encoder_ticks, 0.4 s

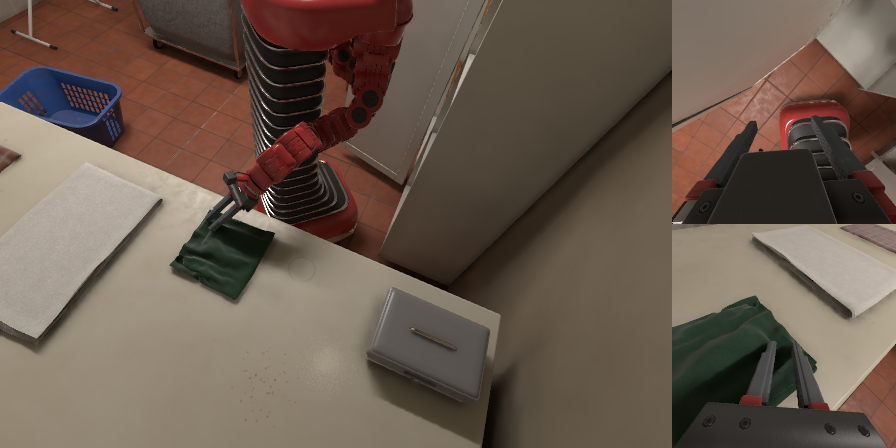R joints 113 16 29 21 14 -32 -143, -474 -491 934, -77 -7 -64, -9 100 0, 23. L joints -6 4 -33 36 -87 -39 -50, 406 169 697, 0 0 -100, 0 -100 0, 80. Torso joints 566. Camera -451 -1032 1750, 29 45 -84, 92 -38 12
3338,2226,2379,2290,2209,1678,420,23,1975,2098,1673,2457,1059,1604,1484,80,566

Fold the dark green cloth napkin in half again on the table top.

3333,2224,2379,2287,2206,1681,426,23,1975,2098,1673,2457,1059,1604,1484,80,566
